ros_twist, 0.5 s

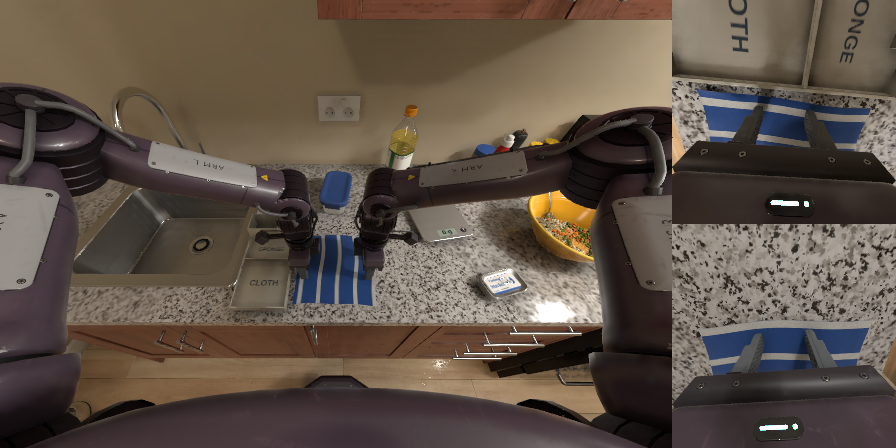R 448 -89 13, 0 0 -100, -100 0 0, 54. L 449 87 13, 0 0 -100, 100 0 0, 54. Base. Head 0 50. Camera 132 0 578, 64 0 -77, 0 -100 0

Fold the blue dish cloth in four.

right_twist: {linear: {x: 0.000, y: 0.000, z: -0.001}, angular: {x: 0.00, y: 0.00, z: 0.00}}
right_gripper: {position: 0.049}
left_twist: {linear: {x: 0.000, y: 0.000, z: 0.002}, angular: {x: 0.00, y: 0.00, z: 0.00}}
left_gripper: {position: 0.039}
cmd_vel: {linear: {x: 0.000, y: 0.000}, angular: {z: 0.000}}
head: {pan: 0.00, tilt: 0.00}
